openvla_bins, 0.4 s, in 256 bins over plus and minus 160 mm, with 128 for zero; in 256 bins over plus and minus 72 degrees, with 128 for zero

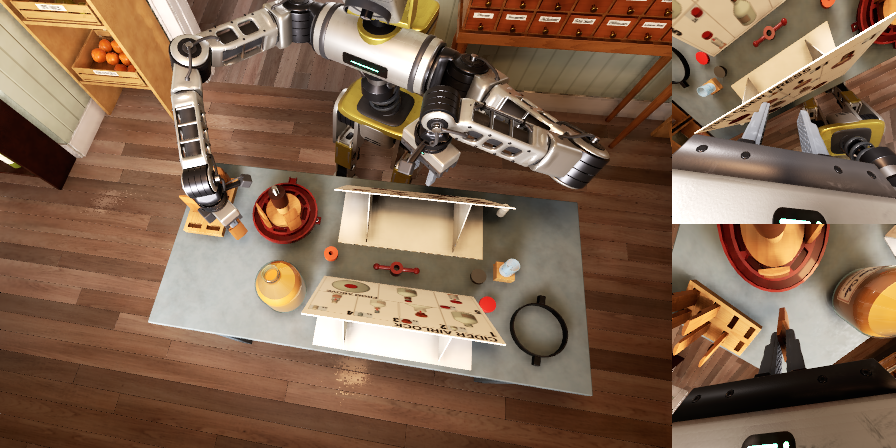R -273 -9 996, 6 38 92, 69 65 -32, 8. L 190 -113 836, 7 38 92, -61 -71 34, 40. Base. Camera 1922, -7 -38 -92

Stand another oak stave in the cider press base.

150 133 126 130 139 155 0 128 128 128 128 128 128 92 128 128 128
